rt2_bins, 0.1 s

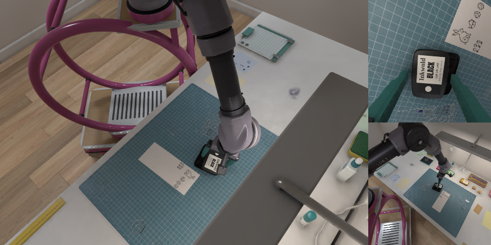R 409 -658 38, -21 15 -97, -87 43 26, 74. Camera 350 -1023 857, -4 54 -84, 100 -5 -8

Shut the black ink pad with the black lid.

0 128 129 126 128 128 128 19
